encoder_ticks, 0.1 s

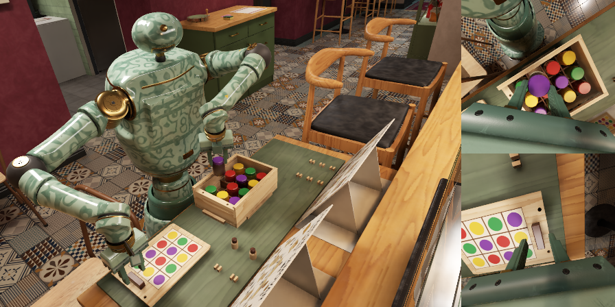R joints 51 81 -54 101 110 -94 -134, 420 -487 77, 0 0 -100, 0 -100 0, 42. L joints 120 -4 -110 96 144 -91 72, 366 -47 177, -15 14 -98, 70 71 0, 41. Torso joints 270. Base. Camera 1014 -724 813, -55 63 -55, 78 62 -7
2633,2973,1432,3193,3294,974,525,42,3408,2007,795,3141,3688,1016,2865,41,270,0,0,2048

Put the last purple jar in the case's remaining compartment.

2632,2972,1431,3192,3293,975,524,42,3381,2001,780,3135,3655,1035,2862,31,270,0,0,2048
